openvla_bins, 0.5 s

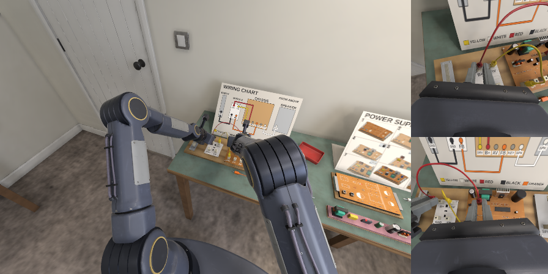R 169 27 839, 16 -1 99, 97 17 -16, 11. L 34 1 916, 45 10 89, 78 45 -44, 15. Base. Camera 735, 0 -69 -72

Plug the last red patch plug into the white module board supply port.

128 128 128 128 128 128 0 128 132 133 128 128 128 0 128 128 128
